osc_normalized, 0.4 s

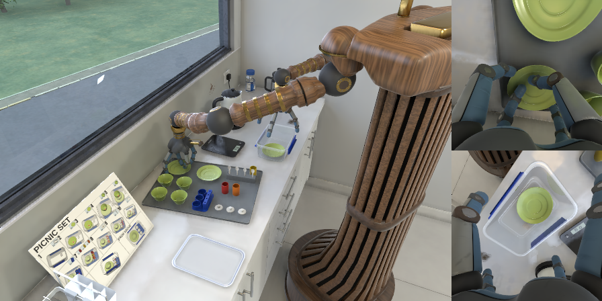R 529 72 163, -1 1 -100, 88 47 0, 195, tips 0 -110 179, 146 0 158, 0 110 179, -146 0 157. L 698 590 26, 0 0 -100, -100 0 0, 11, tips 0 17 178, 43 0 180, 1 -14 178, -97 -1 178. Base. Camera -592 1204 1102, 67 -47 -57, -58 -81 -2

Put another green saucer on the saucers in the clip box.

[0.011, -0.061, -0.005, -0.002, 0.002, -0.028, -1.00, 0.000, 0.000, 0.000, 0.000, 0.000, 0.000, 0.000, 0.000, 0.000, 0.000, 0.000, 0.000, -0.002, -0.001, 0.062, 0.000, 0.000, 0.000, 0.85, 0.000, 0.003, 0.010, -0.008, -0.001, -0.009, -0.002, -0.011, 0.011, 0.029, 0.001, 0.005, 0.000, 0.000, 0.000]
